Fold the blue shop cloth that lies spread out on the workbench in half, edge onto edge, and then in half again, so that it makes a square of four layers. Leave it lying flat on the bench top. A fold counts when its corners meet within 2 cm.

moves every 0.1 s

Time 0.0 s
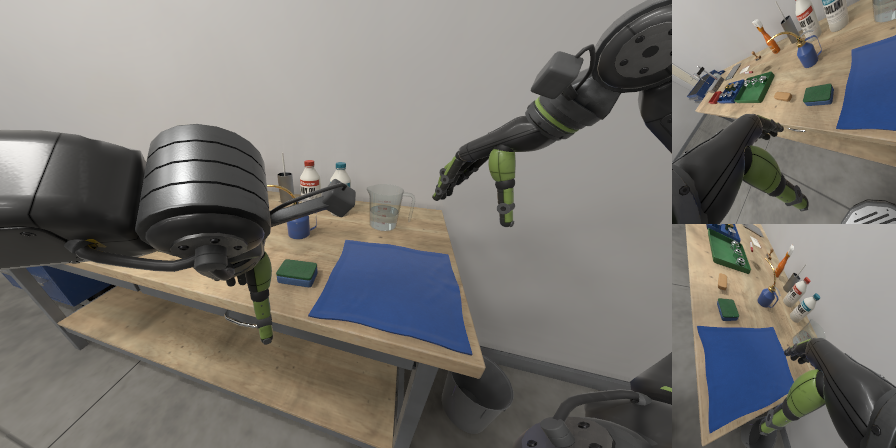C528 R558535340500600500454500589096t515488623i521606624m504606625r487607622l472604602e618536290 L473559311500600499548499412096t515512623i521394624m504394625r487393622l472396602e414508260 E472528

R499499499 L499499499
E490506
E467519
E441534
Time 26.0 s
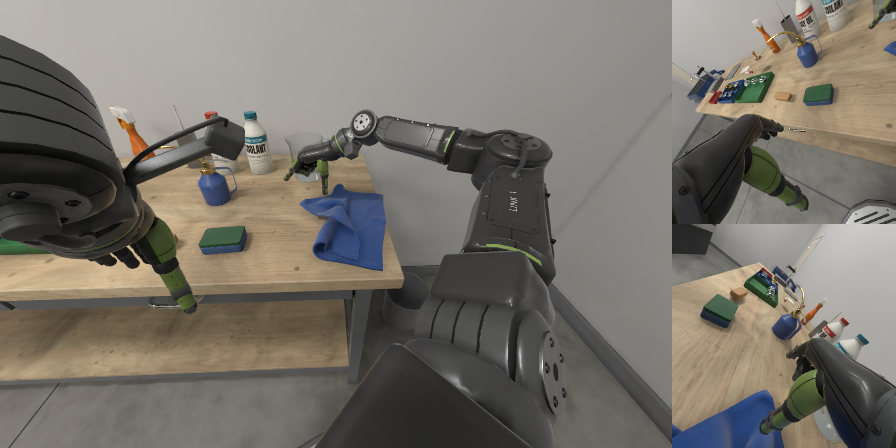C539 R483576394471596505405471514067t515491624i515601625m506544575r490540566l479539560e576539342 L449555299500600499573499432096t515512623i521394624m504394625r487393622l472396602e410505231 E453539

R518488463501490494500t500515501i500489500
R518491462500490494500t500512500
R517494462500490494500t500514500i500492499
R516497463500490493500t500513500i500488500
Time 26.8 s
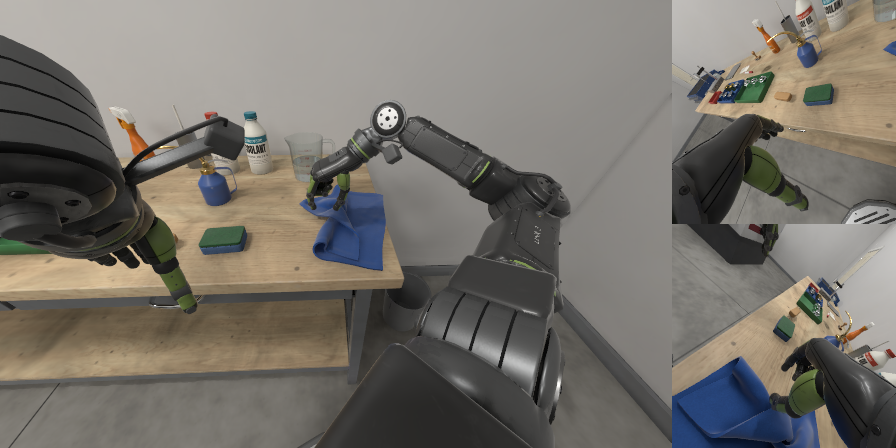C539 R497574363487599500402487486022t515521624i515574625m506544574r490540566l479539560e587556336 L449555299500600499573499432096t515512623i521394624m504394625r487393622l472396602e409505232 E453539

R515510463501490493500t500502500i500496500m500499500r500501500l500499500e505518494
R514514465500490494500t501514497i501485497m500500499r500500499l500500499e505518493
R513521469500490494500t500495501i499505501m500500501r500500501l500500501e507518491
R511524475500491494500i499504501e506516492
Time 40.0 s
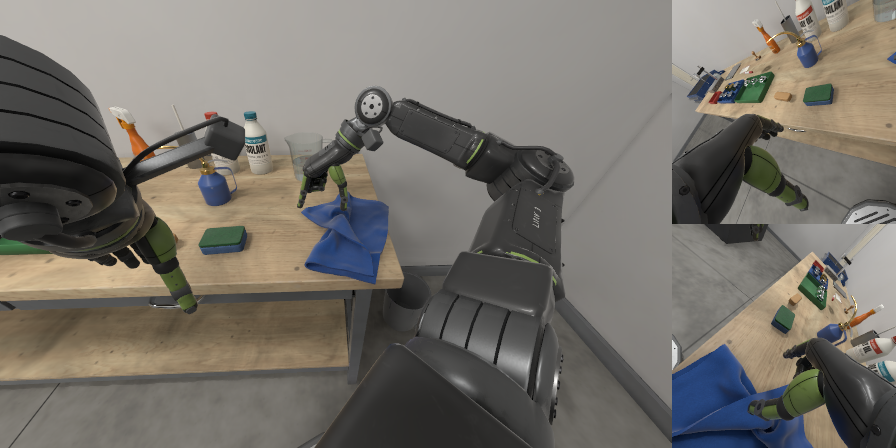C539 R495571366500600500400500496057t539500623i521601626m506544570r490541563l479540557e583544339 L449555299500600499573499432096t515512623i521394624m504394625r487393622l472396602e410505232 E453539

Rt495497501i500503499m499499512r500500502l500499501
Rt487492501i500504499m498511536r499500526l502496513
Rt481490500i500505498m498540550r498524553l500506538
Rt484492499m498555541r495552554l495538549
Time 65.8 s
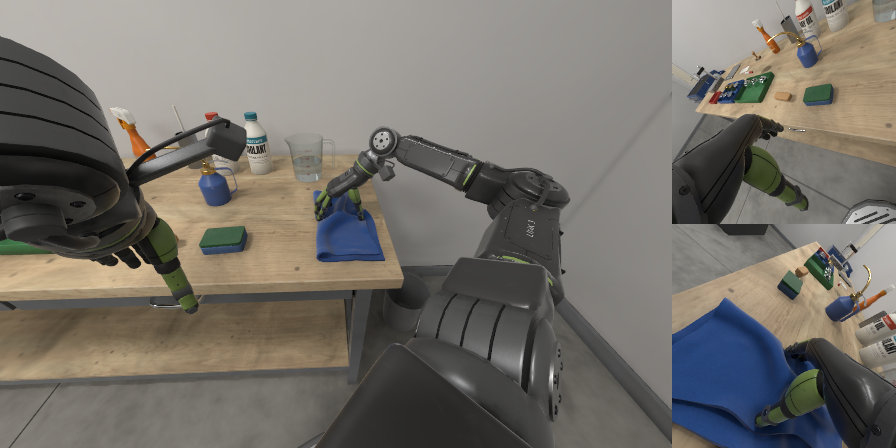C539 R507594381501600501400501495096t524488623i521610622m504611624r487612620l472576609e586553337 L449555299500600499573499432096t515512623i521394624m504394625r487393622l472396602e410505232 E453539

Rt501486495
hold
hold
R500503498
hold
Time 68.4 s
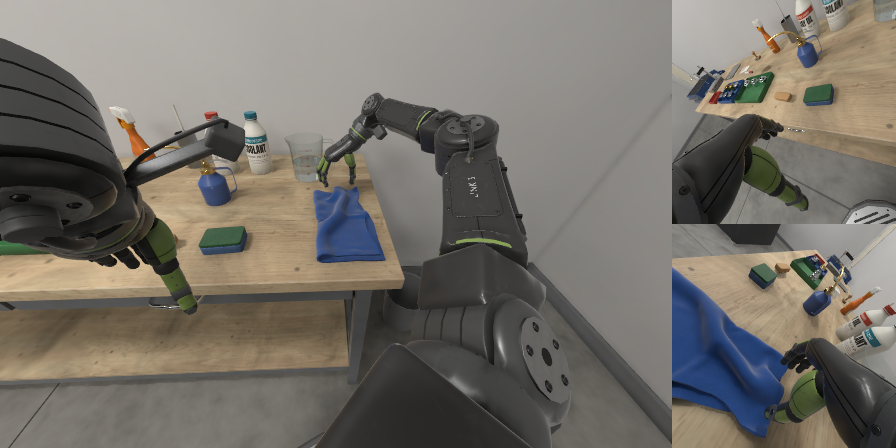C539 R506583410500600499401500486066t515504625i521584625m504586625r487585621l472579609e557533349 L449556299500600499573499432096t515512623i521394624m504394625r487393622l472396602e410505231 E453539

Rt500510500i500495500m500495500r500495500
Rt500511500i500497500m500495500r500496500
Rt501510500i500493500
R500499499t500504500i500498500
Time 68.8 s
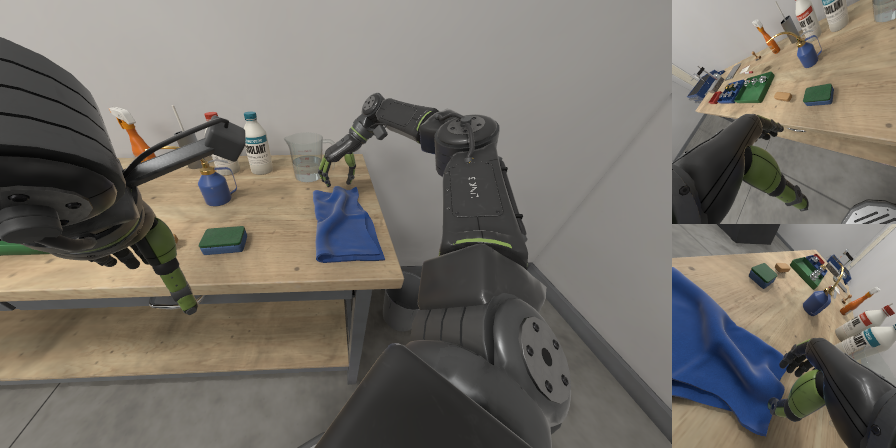C539 R506583411500600500401500486046t515516624i521576625m504577625r487578622l472579609e557533349 L449555299500600499573499432096t515512623i521394624m504394625r487393622l472396602e409505231 E453539

R500500498t501511498i500493499m500496499
R502510496t499500500i500502500m500500501
R504520495m500501500
R503520497t499495501
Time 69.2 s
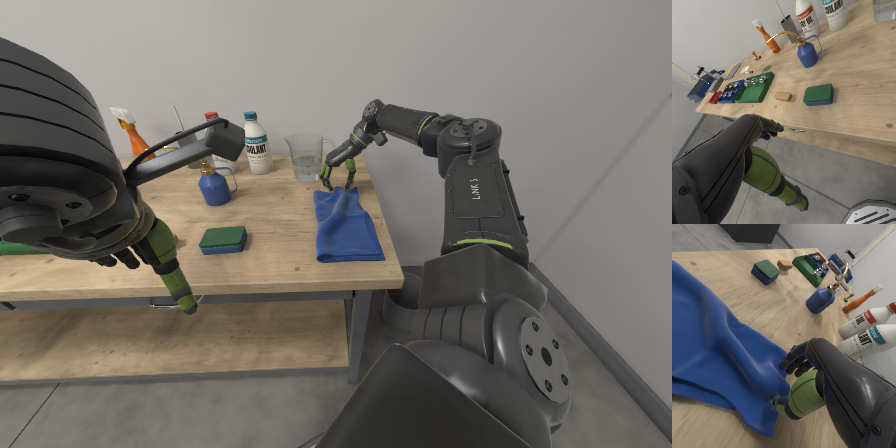C539 R507588410501600500401501486041t515519624i521575625m504576625r487577622l472579609e560535349 L449555299500600499573499432096t515512623i521394624m504394625r487393622l472396602e410505231 E453539

R500514498t500498500
R500507498
hold
R500498498
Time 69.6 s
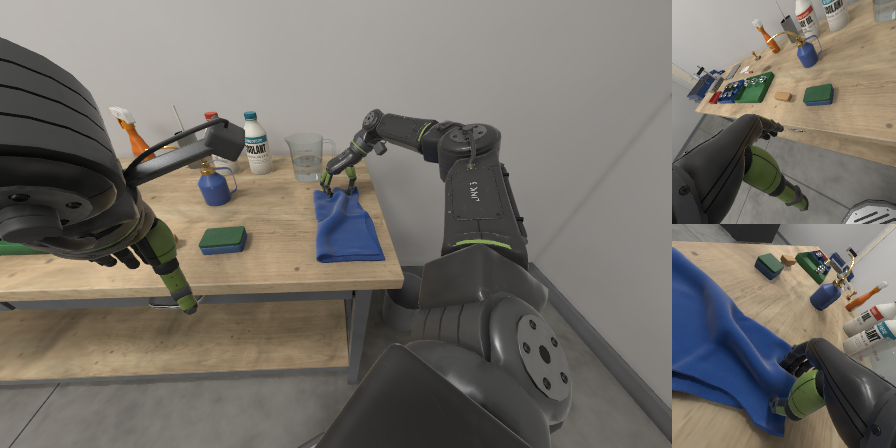C539 R507592410500600500401500486044t515518624i521576625m504577625r487577622l472579609e560537349 L449555299500600499573499432096t515512623i521394624m504394625r487393622l472396602e410505231 E453539

hold
Rt500505500i500495500m500496500r500495500l500494500
hold
Ri500495500m500496500r500495500l500494500
Rt500504500i500495500m500496500r500495500l501495500
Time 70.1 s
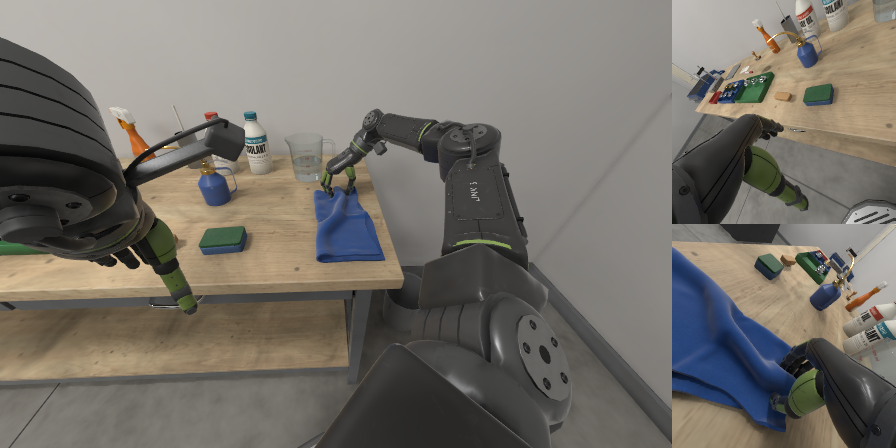C539 R507592410500600500401500486035t515522624i521572625m504573625r487572622l472573609e560537349 L449555299500600499573499432096t515512623i521394624m504394625r487393622l472396602e410505231 E453539

Ri500495500m500496500r500495500l501495500
Rt500504500i500495500m500496500r500495500l500495500
Rt500504500i500495500m500496500r500495500l500495500
Rt500504500i500495500m500496500r500495500l500495500
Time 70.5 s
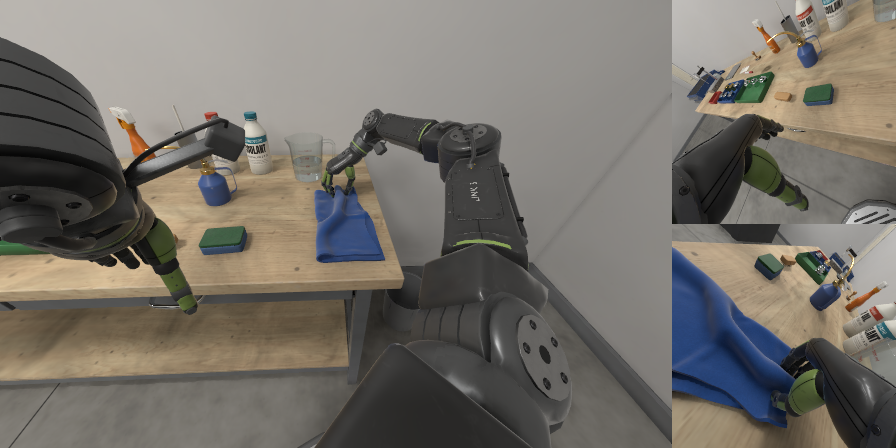C539 R507592410500600500401500486026t515526624i521566625m504568625r487566622l472567609e560537349 L449555299500600499573499432096t515512623i521394624m504394625r487393622l472396602e410505231 E453539

Rt500504500i500495500m500496500r500495500l500495500
Rt500504500i500495500m500496500r500495500l500495500
Rt500505500i500495500m500496500r500495500l500495500
Rt500505500i500494500m500496500r500495500l500495500
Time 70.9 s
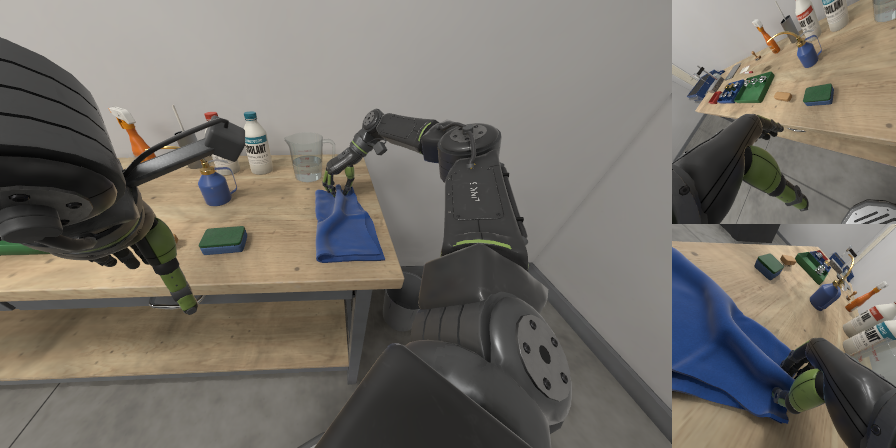C539 R507592410500600500401500486016t515530624i521560626m504563625r487560622l472561609e560537349 L449555299500600499573499432096t515512623i521394624m504394625r487393622l472396602e410505231 E453539

Rt500505500i500494500m500496500r500495500l500495500
Rt500505500i500494500m500496500r500495500l500495500
Rt500505500i500494499m500496500r500495500l500495500
Rt500505500i500493499m500496500r500495500l500495500
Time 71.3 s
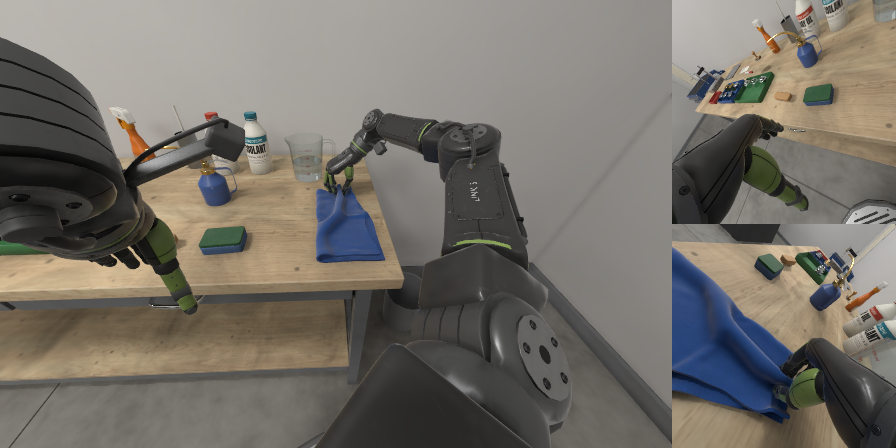C539 R507592410500600500401500486006t515535625i521554626m504558625r487554622l472554609e560537349 L449555299500600499573499432096t515512623i521394624m504394625r487393622l472396602e410505231 E453539

Rt500506499i500493498m500495500r500494500l500495500
Rt500508499m500495500r500495500
Rt500504499i500497499m500495500
Rm500495500
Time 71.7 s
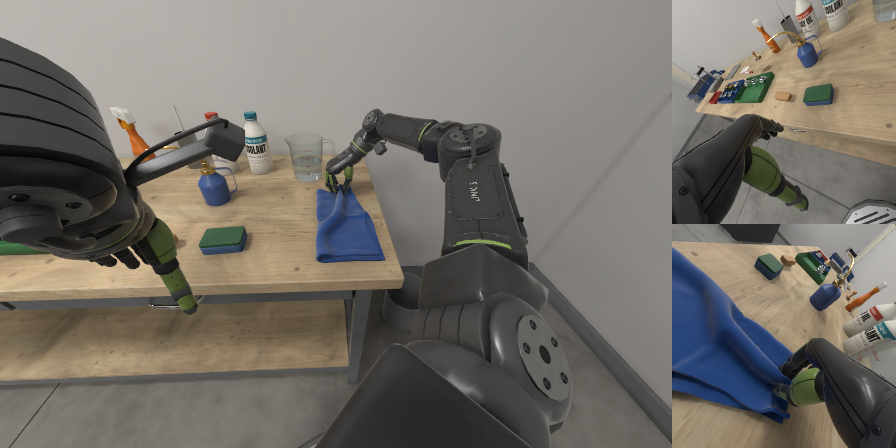C539 R507592410500600500401500486002t515536626i522553626m504553626r487548622l472550609e560537349 L449555299500600499573499432096t515512623i521394624m504394625r487393622l472396602e410505231 E453539

Rm500494500
Rt500505499i499497499m500496499
Rt502523493i498489496m500495497
Rt505539482i497480491m501491494
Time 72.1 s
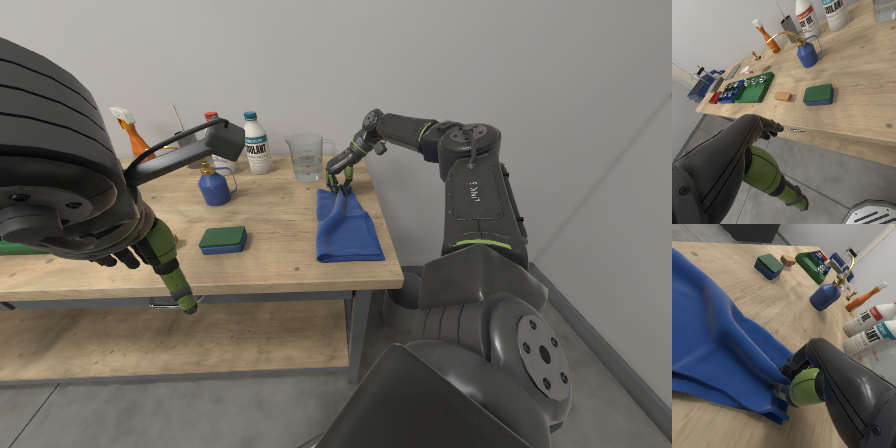C539 R507592410500600500401500486001t515536626i521552626m504551626r487547622l472549609e560537349 L449555299500600499573499432096t515512623i521394624m504394625r487393622l472396602e410505231 E453539

Rt507549471i497472486m501487492
hold
Rm500486492
hold
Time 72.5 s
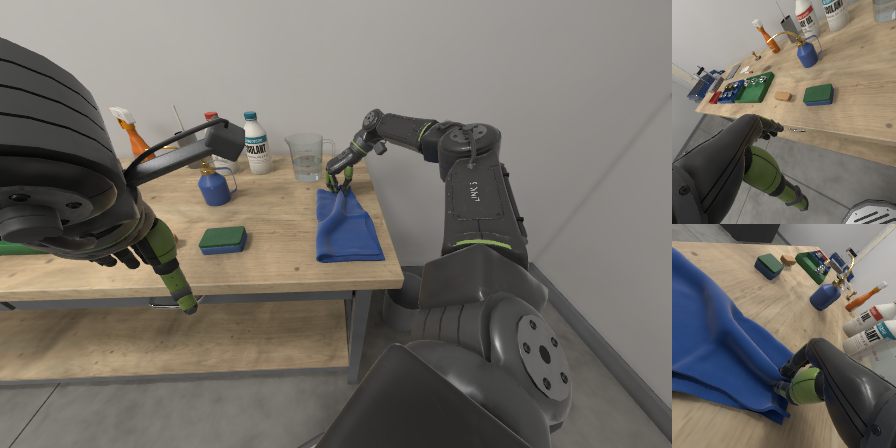C539 R507592410500600500401500486000t515538625i522552626m507551626r487547622l472549609e560537349 L449555299500600499573499432096t515512623i521394624m504394625r487393622l472396602e410505231 E453539

hold
Rt507547471i496472485m501486492
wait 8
R499498498
R494496498
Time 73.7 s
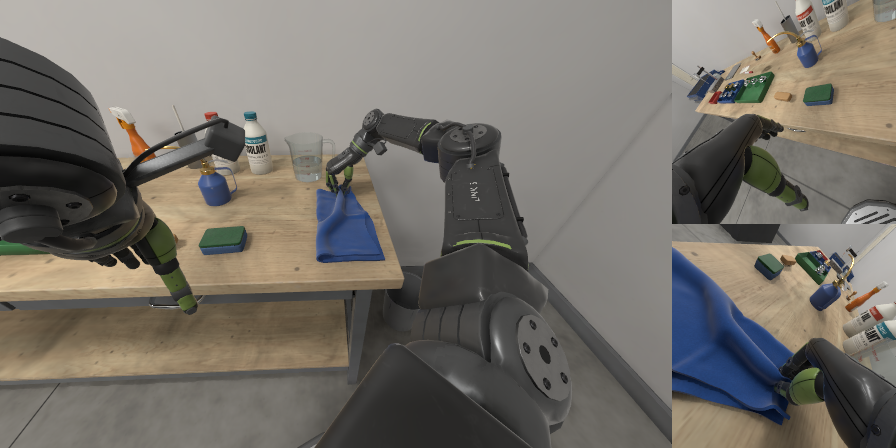C539 R506592409500600500401500486000t515539625i522552626m503551626r487547622l472549609e560537349 L449555299500600499573499432096t515512623i521394624m504394625r487393622l472396602e410505231 E453539

R488493497
R484493496
R482495496
R488497497
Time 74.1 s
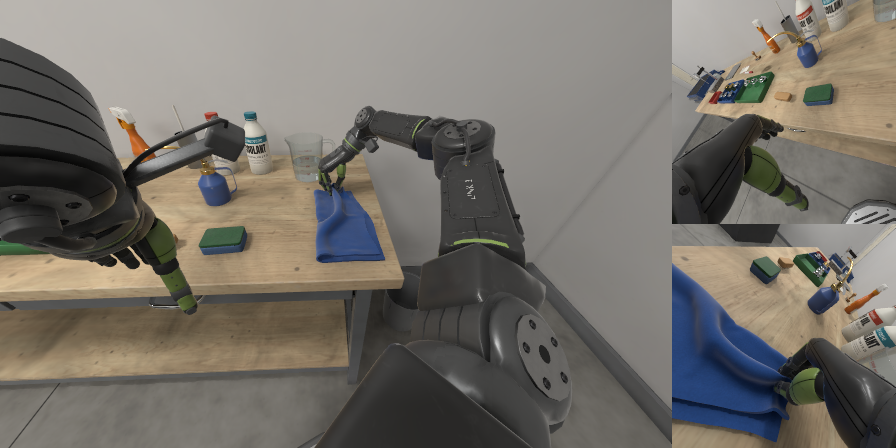C539 R500590409500600500401500486000t515539625i522552626m503551626r487547622l472549609e557535350 L449555299500600499573499432096t515512623i521394624m504394625r487393622l472396602e410505231 E453539

hold
hold
hold
hold
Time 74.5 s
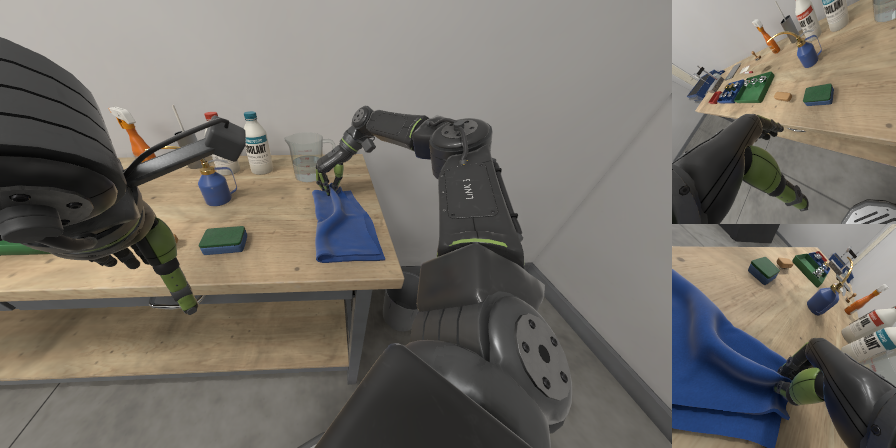C539 R499590409500600500401500486000t515539625i522552626m503551626r487547622l472549609e556535350 L449555299500600499573499432096t515512623i521394624m504394625r487393622l472396602e410505231 E453539

R502503498500498502500
R504508499500497503500
R503509499500498502500
R502508499
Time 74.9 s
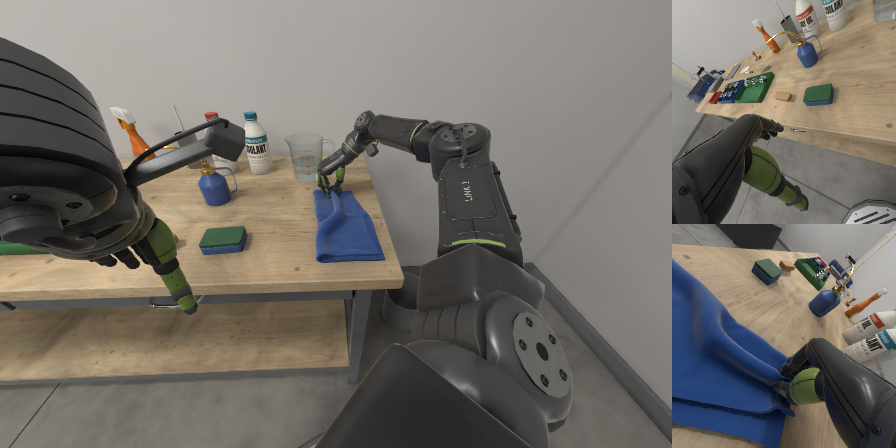C539 R500593409497600500402497483000t515539625i522552626m503551626r487547622l472549609e557537350 L449555299500600499573499432096t515512623i521394624m504394625r487393622l472396602e410505231 E453539

hold
R501504499
hold
hold
Rt503530485i498488495m501502498r501509500
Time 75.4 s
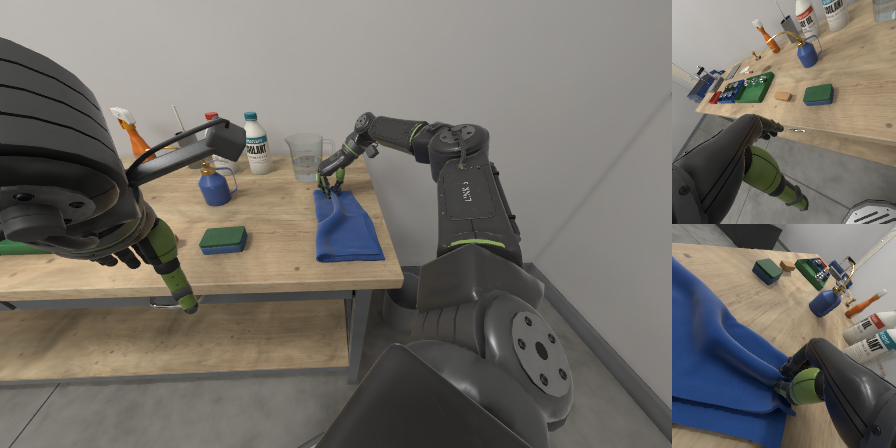C539 R500593409497600500402497483000t515539625i522552626m503551626r487547622l472549609e557537351 L449555299500600499573499432096t515512623i521394624m504394625r487393622l472396602e410505232 E453539

Rt497496499i498509502m501509500
R501504499m501509500r502509500
Ri498509501m501512502r501515503
Ri499509501m500513502r500516503
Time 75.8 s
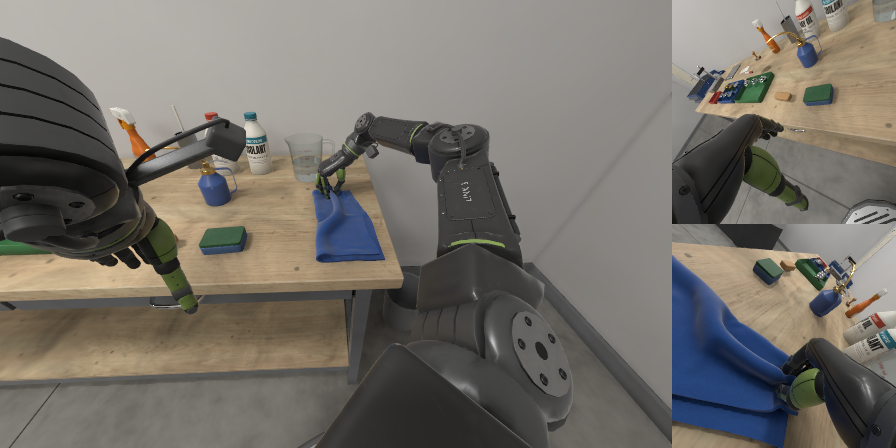C539 R500593409497600500402497483006t512537624i520557627m504560625r489559622l472549609e556537351 L449555299500600499573499432096t515512623i521394624m504394625r487393622l472396602e409505232 E453539

Rm500514502r500516503
R500503499i500511501m500514502r500515501
Ri500512501m500515502r499514500
Ri500513501m500515501r499513499
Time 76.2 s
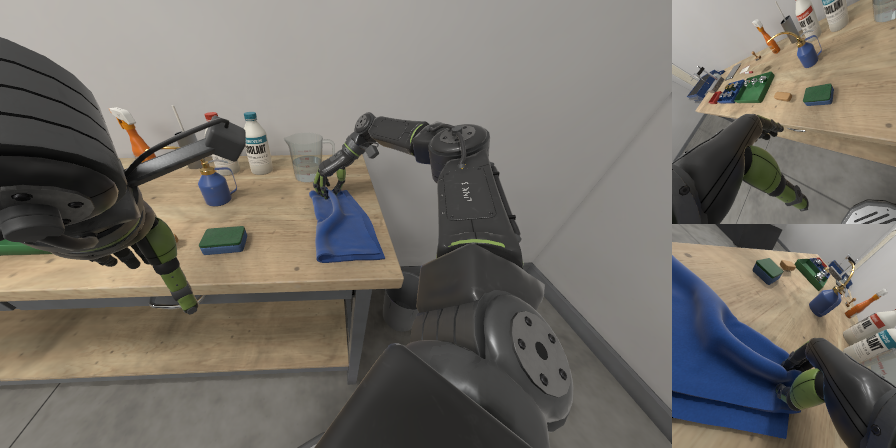C539 R500593409497600500402497483016t512537623i520564627m504573626r489579625l472549609e557537351 L449555299500600499573499432096t515512623i521394624m504394625r487393622l472396602e409505232 E453539

Ri501515501m500515501r499513498
Ri501516501m500515500r499513498
Ri501516500m500515499r499512497
Ri500515499m500515498r500508498
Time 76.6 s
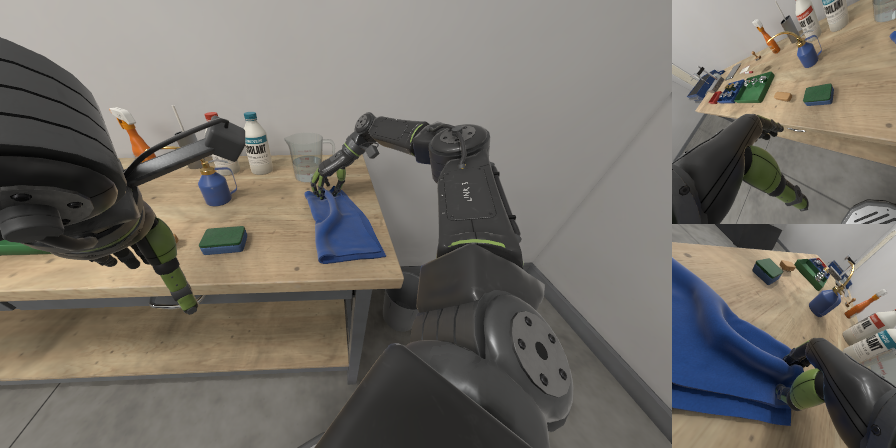C539 R500593409497600500402497483031t512537623i520578628m504588626r487595623l472549609e557537351 L449555299500600499573499432096t515512623i521394624m504394625r487393622l472396602e409505232 E453539

Ri500514499
Ri501515498
Ri501515498
hold
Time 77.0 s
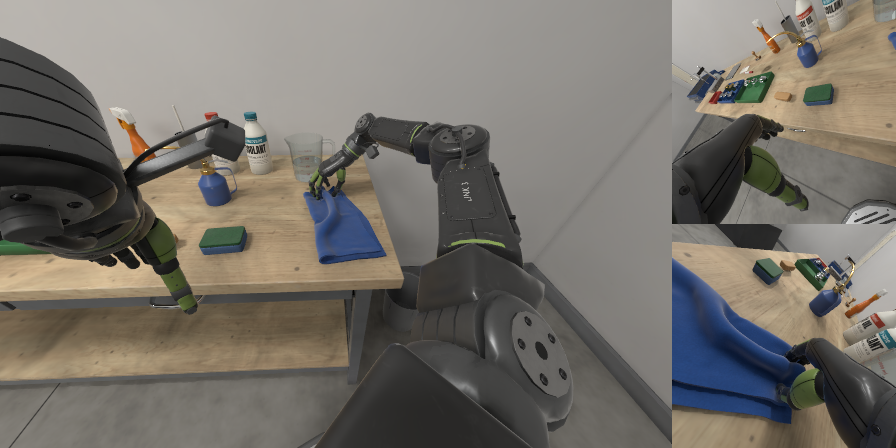C539 R500593409497600500402497483042t512538623i521592627m504598625r488599621l472549609e557538351 L449555299500600499573499432096t515512623i521394624m504394625r487393622l472396602e409505232 E453539

hold
hold
Ri500502499
Rt503497501i500500499m500496500r500496500
R500498499500497499500t503499501i500498499m500494500r500495500
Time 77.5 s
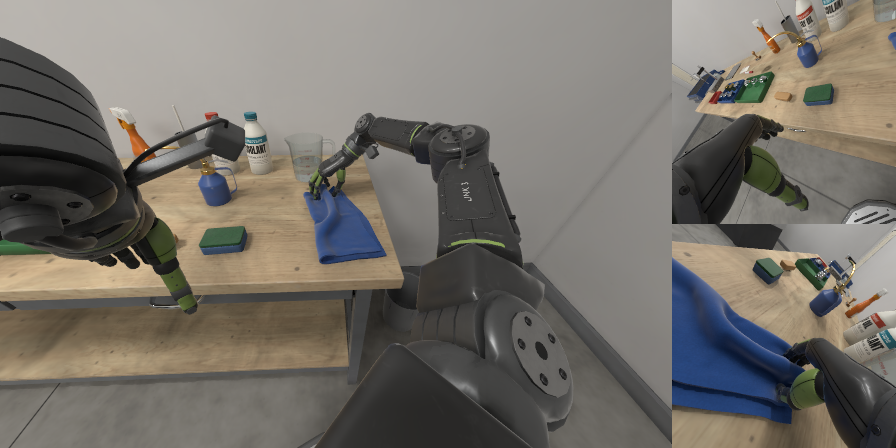C539 R500594409497600500402497483044t512537623i521597626m504597625r488598621l472549609e557538351 L449555299500600499573499432096t515512623i521394624m504394625r487393622l472396602e410505232 E453539

R500493498500494498500i500497499r500495500
R498493497500494498500t502499501i500495500m500494501r500495500
R496495495500496499500t501500500i500494500m500495500r500495500
R496498494500498499500t501501500i500494500m500495500r500495500
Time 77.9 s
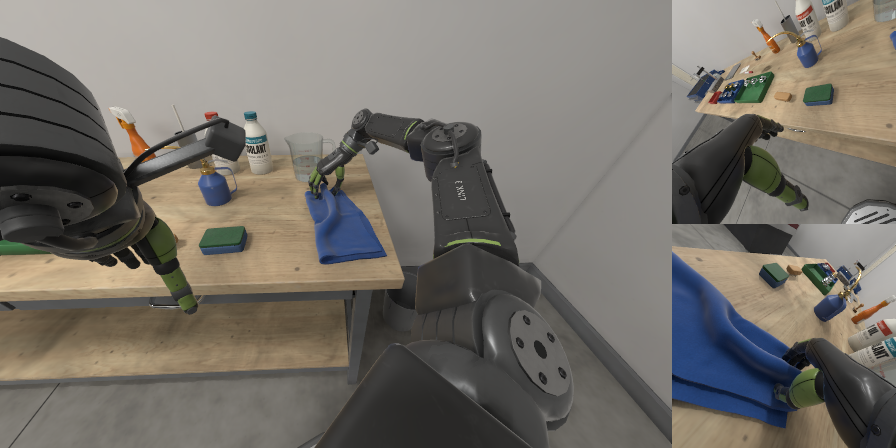C539 R499592408499600500403499475039t515536624i521591625m504589625r488591621l472549609e554537351 L449555299500600499573499432096t515512623i521394624m504394625r487393622l472396602e410505231 E453539

R496498494500498500500i500495500m500495500r500495500
R495498494500498500500i500494500m500495500r500495500
R495499495501498499500t500501500i500494500m500495500r500495500
R495499495501498499500i500495500m500495500r500495500
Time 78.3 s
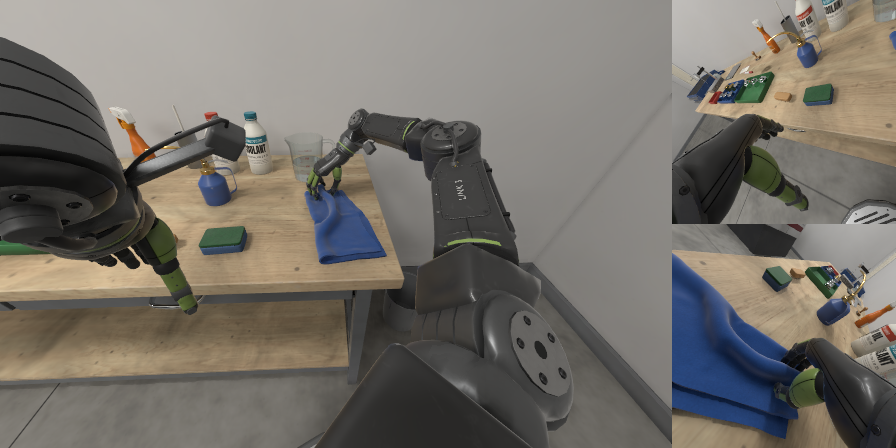C539 R497592407500600500404500473031t515537624i521584625m504583625r488585621l472549609e553536351 L449555299500600499573499432096t515512623i521394624m504394625r487393622l472396602e410505231 E453539

R495498494500498500500t500502500i500495500m500495500r500495500
Ri500495500m500495500r500495500
Ri500495500m500495500r500495500
Rt500502500i500495500m500495500r500495500
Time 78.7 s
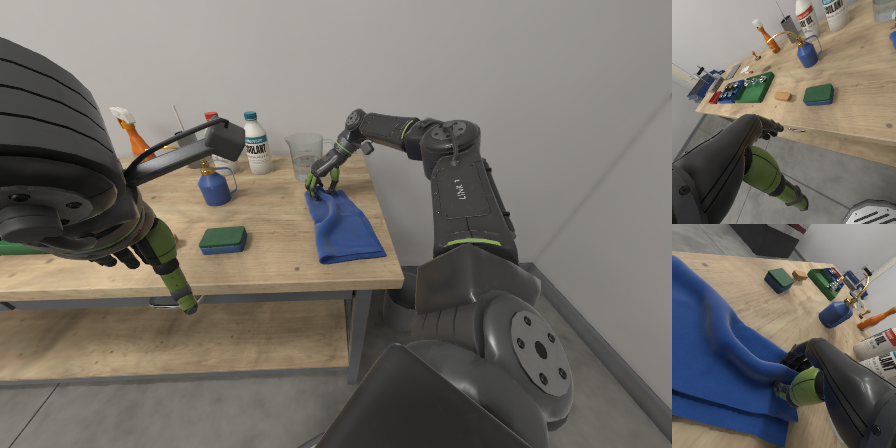C539 R496592406500600500404500471023t515539624i521578625m505577625r488579621l472549609e553536351 L449555299500600499573499432096t515512623i521394624m504394625r487393622l472396602e410505231 E453539

Ri500495500m499495500r500495500
Rt500497500i500495500m499495500r500495500
R499498498i500496500m500495500r500495500
R493490496i500496500m500495500r500495500
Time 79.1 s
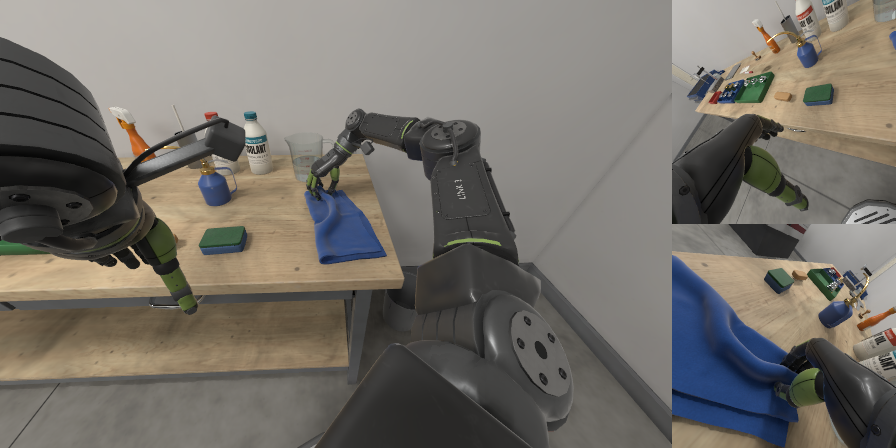C539 R496592406500600500404500471018t515538624i521572625m504571625r488573621l472549609e553536351 L449555299500600499573499432096t515512623i521394624m504394625r487393622l472396602e410505231 E453539

R485479494t500498500i500496500m500495500r500495500
R479477493t500498500i500496500m500495500r500495500
R477484492i500496500m500495500r500495500
R477489492t500498500i500496500m500495500r500495500
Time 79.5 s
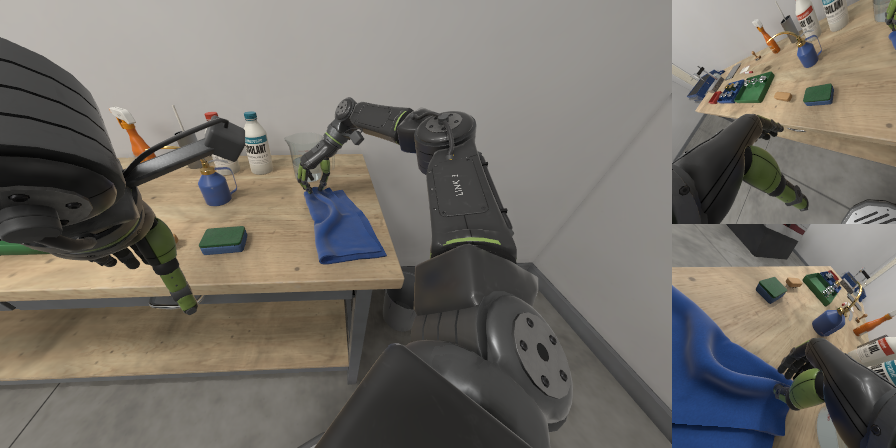C539 R488584404500600500404500471015t515535624i521567625m504565625r488566621l472549609e549532351 L449555299500600499573499432096t515512623i521394624m504394625r487393622l472396602e410505231 E453539

R478492492i500496500m500495500r500495500
R485495494i500496500m500495500r500495500
R493497497t500499500i500495500m500495500r500495500
Ri500495500m500495500r500495500l501503500
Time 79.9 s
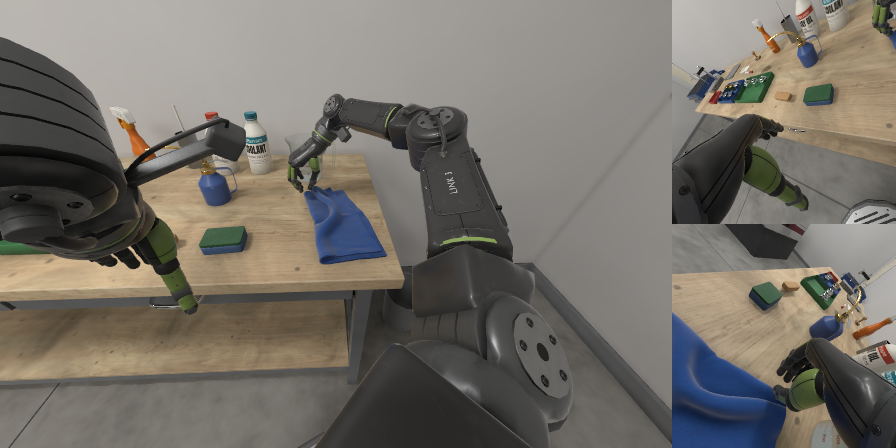C539 R481582402500600500404500471011t515534624i521562625m504558625r488560622l472549609e545531351 L449555299500600499573499432096t515512623i521394624m504394625r487393622l472396602e410505231 E453539

Ri500495500m500495500r500495500
R501499498i500495500m500495500r500495500l500503500
Ri500495500m500495500r500495500
Ri500495500r500495500
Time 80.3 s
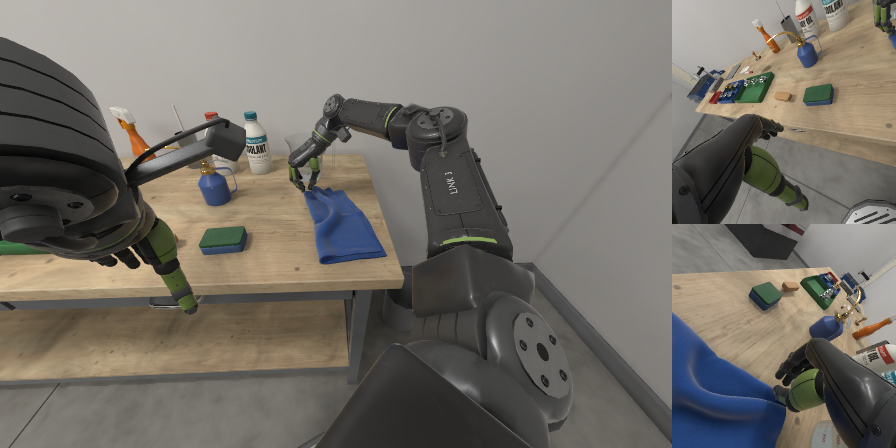C539 R481583402500600500404500471005t515533624i521555626m504552625r488554622l472553609e545531351 L449555299500600499573499432096t515512623i521394624m504394625r487393622l472396602e410505231 E453539

Ri500496500m500499500
Rt501515496i500493497m500496498
Rt500502500i500499500m500499500
R502498499500499500500t500494501i500511501m500514500r500515501l500512500
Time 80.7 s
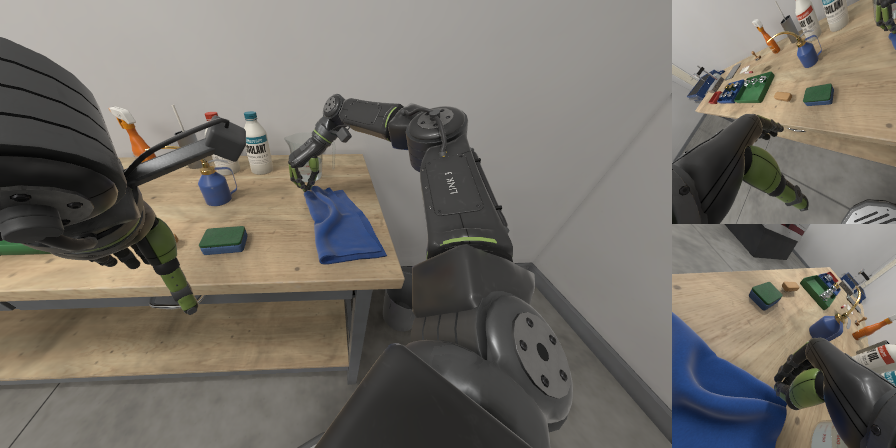C539 R481582402500600500404500471000t515540623i521551625m504549625r488551622l472553609e545531351 L449555299500600499573499432096t515512623i521394624m504394625r487393622l472396602e410505231 E453539

R507499500500497500500t500478502i501521501m500523501r500528501l500520500
R512499501500496500500t500480501i500525501m500526501r500524500l500524500
R514499502500496500500i500517500m500516500r500512499
R514499502501495500500r500504499l501508500
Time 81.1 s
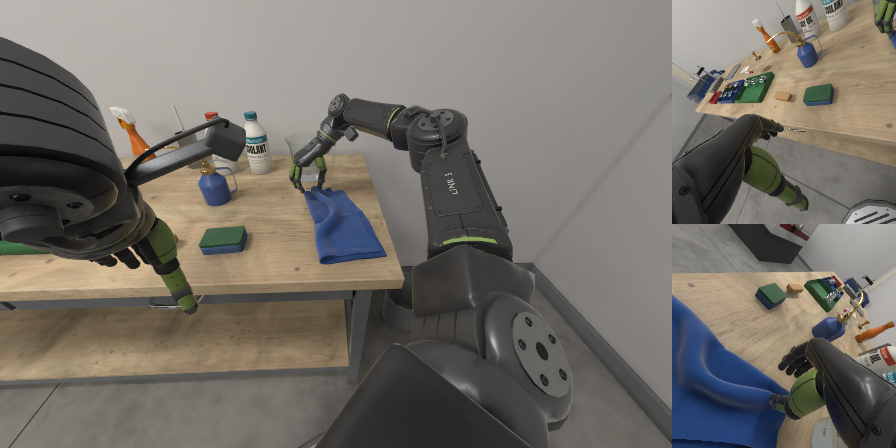C539 R486583403500600500406500466042t515518625i521575626m504576626r488576622l472577610e546532351 L449555299500600499573499432096t515512623i521394624m504394625r487393622l472396602e410505231 E453539

R514500502501495500500i500502499
R514499502500496500500
R514499502500496500500
R513500501500496499500
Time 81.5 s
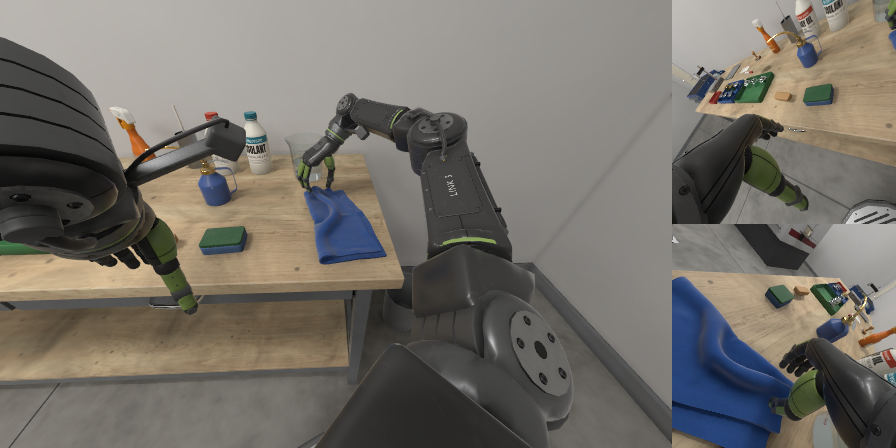C539 R492583404499600500408500460046t515516625i521577625m504577625r488578622l473579610e546533351 L449555299500600499573499432096t515512623i521394624m504394625r487393622l472396602e410505231 E453539

R507500499500497499500
R502503499
R499511498
R500517498
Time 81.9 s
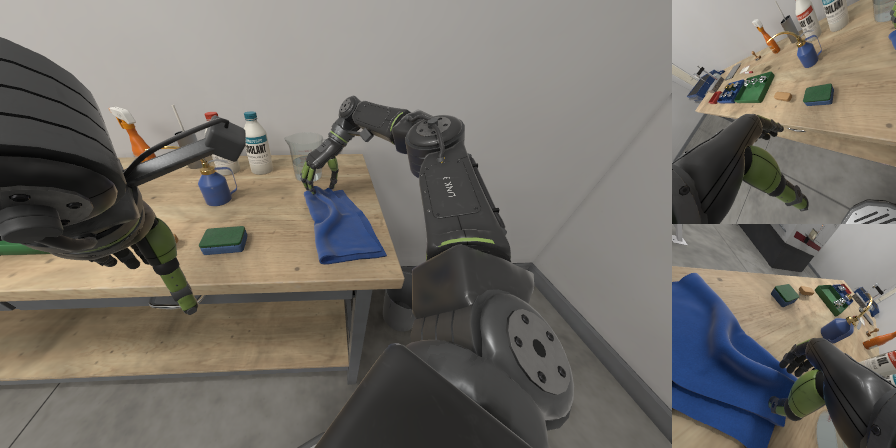C539 R494586405500600500410500457046t515516625i521577625m504577625r488578622l473579610e546535352 L449555299500600499573499432096t515512623i521394624m504394625r487393622l472396602e410505231 E453539

R500518498
R500514499
hold
R500500498
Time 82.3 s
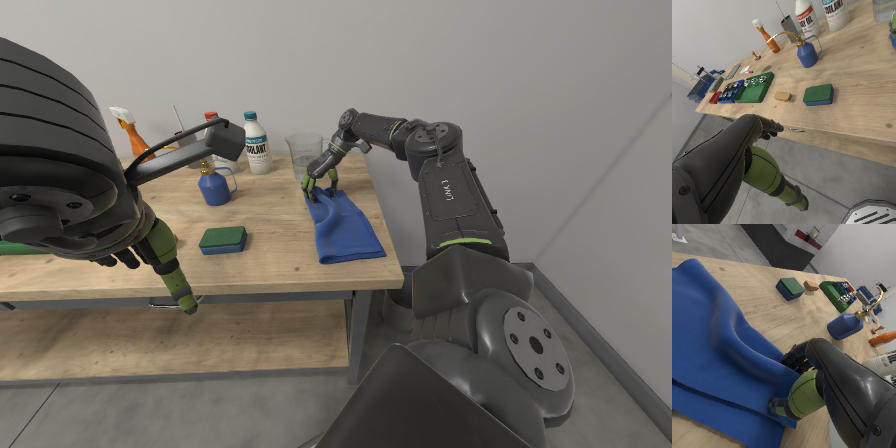C539 R494592404500600500410500457046t515516625i521577625m504577625r488578622l473579610e547537352 L449555299500600499573499432096t515512623i521394624m504394625r487393622l472396602e410505231 E453539

hold
hold
Rt500506500i500495500m500495500r500495500l500497500
hold
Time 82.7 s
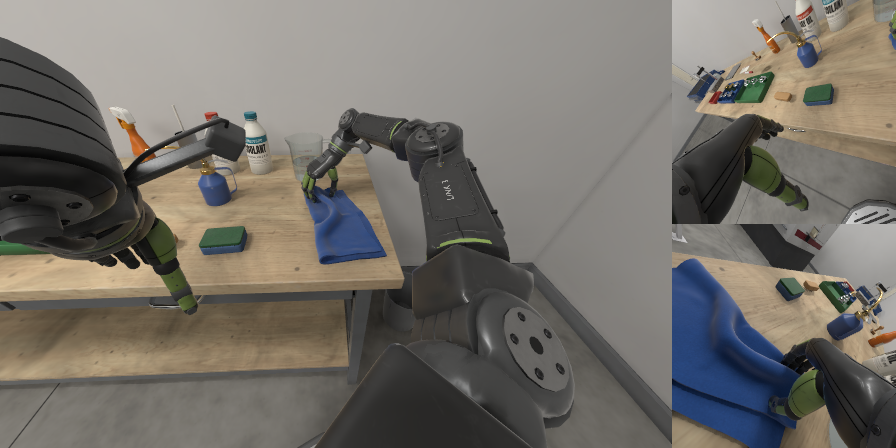C539 R494592404500600500410500457041t515519625i521575625m504575625r488576622l473578610e547537352 L449555299500600499573499432096t515512623i521394624m504394625r487393622l472396602e410505231 E453539

Rt500506500i500495500m500495500r500495500
Rt500505500i500495500m500495500r500495500l500497500
Rt500505500i500495500m500495500r500495500l500497500
Rt500505500i500495500m500495500r500495500l500497500
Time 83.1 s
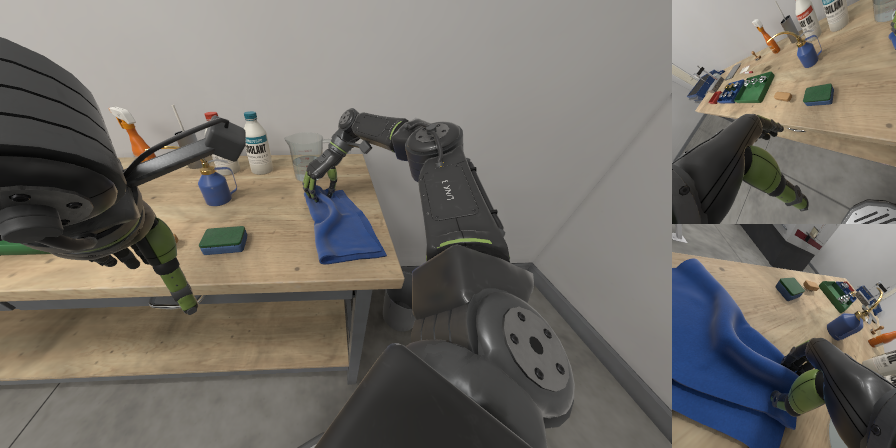C539 R494592404500600500410500457029t515525625i521569625m504569625r488569622l473574610e547537352 L449555299500600499573499432096t515512623i521394624m504394625r487393622l472396602e410505231 E453539

Rt500505500i500495500m500495500r500495500l500496500
Rt500505500i500495500m500495500r500495500
Rt500505500i500495500m500495500r500495500l500496500
Rt500505500i500495500m500495500r500495500l500495500
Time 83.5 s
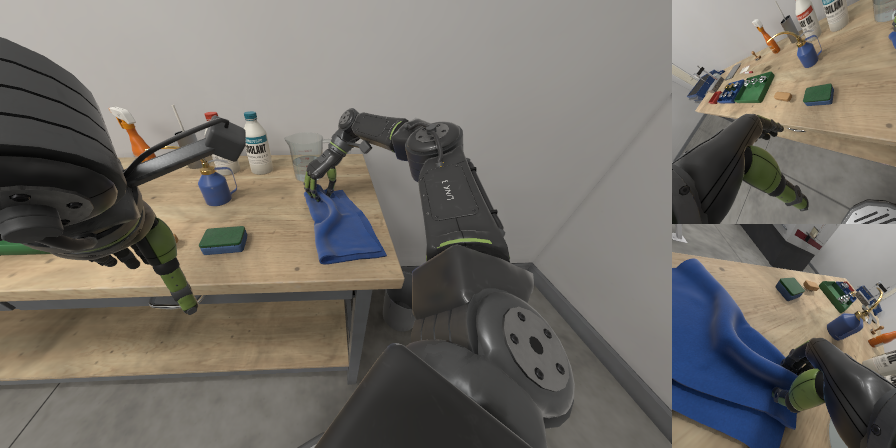C539 R494592404500600500410500457017t515531625i521563625m504563625r488563622l473570610e547537352 L449555299500600499573499432096t515512623i521394624m504394625r487393622l472396602e410505231 E453539

Rt500506500i500495500m500495500r500495500l500495500
Rt500506500i500495500m500495500r500494500l500494500
Rt500506500i500494500m500495500r500494500l500494500
Rt500506500i500494500m500495500r500494500l500494500
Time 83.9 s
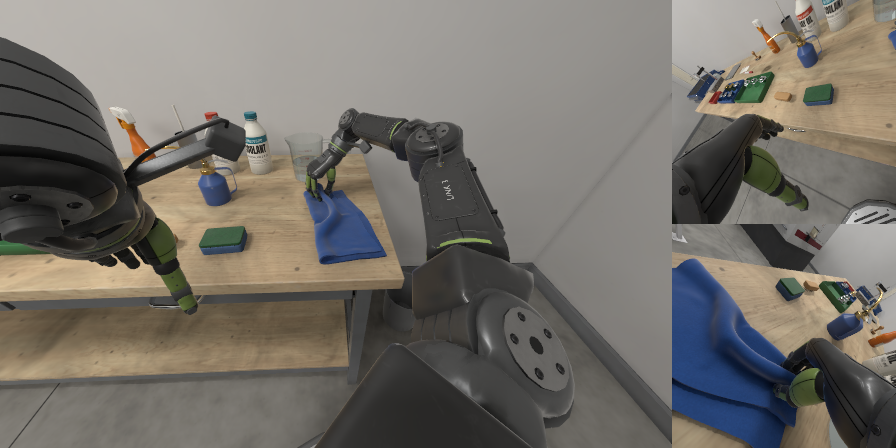C539 R494592404500600500410500457005t515536625i521557626m504557626r488556622l472562610e547537352 L449555299500600499573499432096t515512623i521394624m504394625r487393622l472396602e410505231 E453539

Rt500507500i500494500m500494500r500494500l500494500
Rt500509499i500493499m500494500r500494500l500494500
Ri500492498m500494499r500494500l500494499
Rt500505498m500493499l500494499
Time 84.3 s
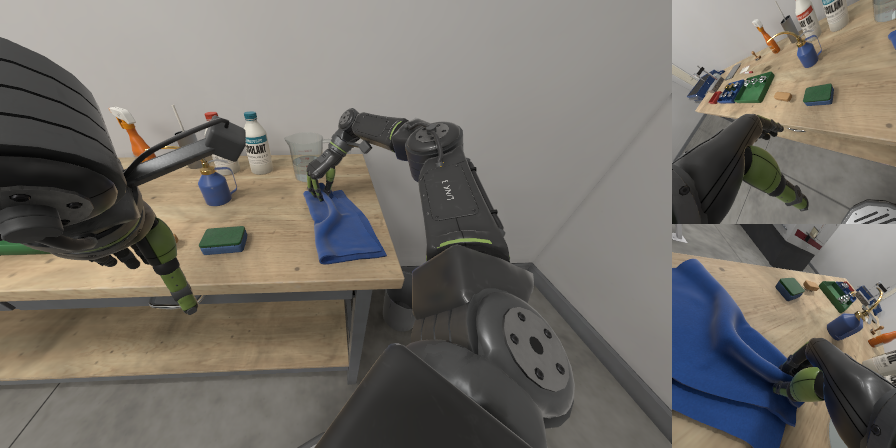C539 R494592404500600500410500457001t515537626i522554627m503553627r488549622l472555609e547537352 L449555299500600499573499432096t515512623i521394624m504394625r487393622l472396602e410505231 E453539

Rt501519493i499489496m501494497r500497499l500493500
Rt503536484i498481492m501490495
Rt506550472i497473487m502487492
Rt507550470i498472486m502487492
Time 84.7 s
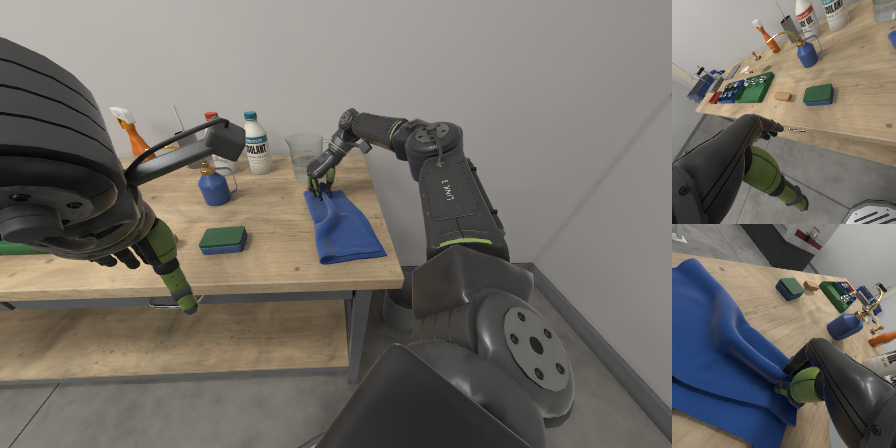C539 R494592404500600500410500457000t514539626i519554626m501551626r488547621l472549610e547537352 L449555299500600499573499432096t515512623i521394624m504394625r487393622l472396602e410505231 E453539

Rt508550470m503487492
Ri498471485
hold
Rm502486492
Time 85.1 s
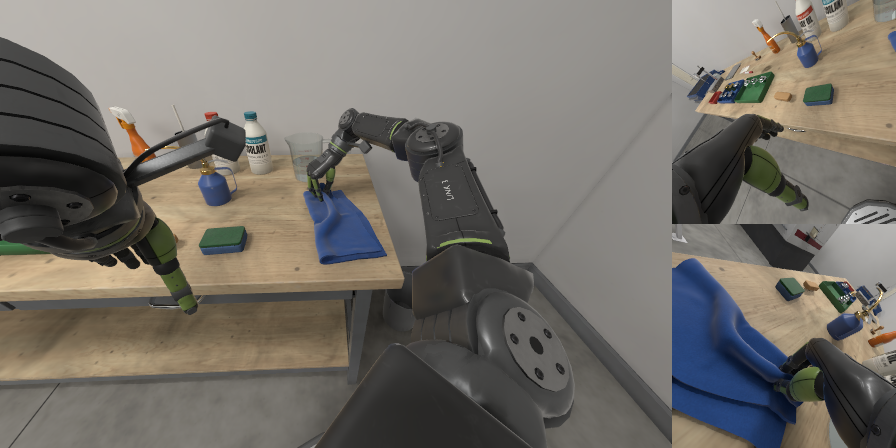C539 R494592404500600500410500457000t516540626i522554627m504551626r488547621l472549610e547537352 L449555299500600499573499432096t515512623i521394624m504394625r487393622l472396602e410505231 E453539

Rm501486492
hold
hold
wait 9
R498496498
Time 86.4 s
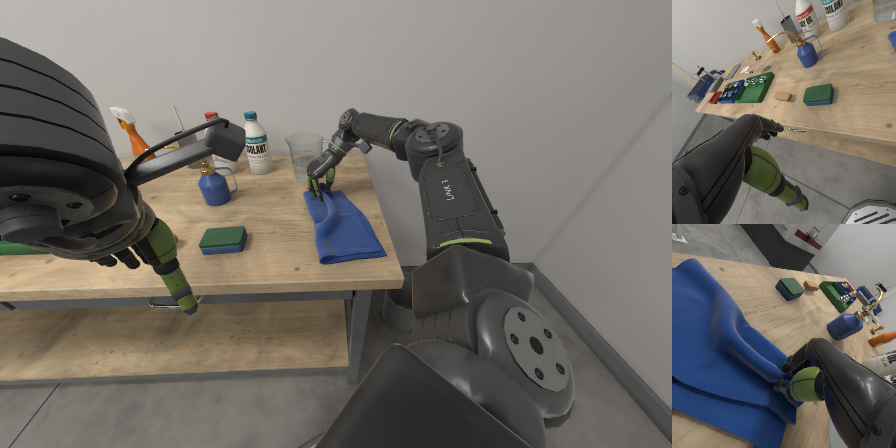C539 R494592404500600500410500457000t516540626i522554627m502551626r488547621l472549610e547537352 L449555299500600499573499432096t515512623i521394624m504394625r487393622l472396602e410505231 E453539

R493487496
R487479494
R484480492
R483485492
